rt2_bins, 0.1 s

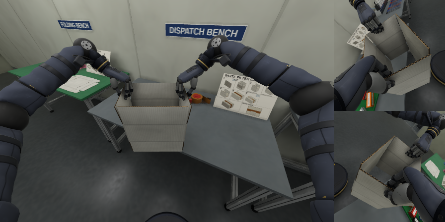R 550 -83 1131, -9 0 -100, -10 99 1, 0, tips 16 40 124, 20 53 125, 5 53 125, -12 53 121, -27 51 109. L 570 199 1121, -13 0 -99, -11 99 1, 0, tips 15 -38 124, 20 -51 125, 4 -52 124, -12 -53 122, -29 -51 110. Base. Head 0 41. Camera 133 0 1414, 75 0 -66, 0 -100 0

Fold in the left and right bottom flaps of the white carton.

0 128 128 128 128 128 128 255 128 128 128 128 128 128 128 128 128 128 128 128 128 128 128 128 128 128 128 128 128 255 128 128 128 128 128 128 128 128 128 128 128 128 128 128 128 150 128 138 128 128
